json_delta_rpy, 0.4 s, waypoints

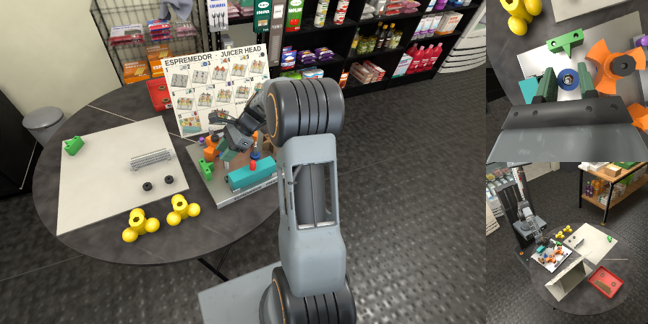R 529 17 111, 0 62 -78, 100 1 0, 36. Base. Head -20 49. Camera 14 140 665, 62 -23 -75, -34 -94 0

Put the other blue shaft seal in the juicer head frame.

{"arm": {"position": {"x": 0.2, "y": -0.8, "z": -13.6}, "grip": 0.28}}
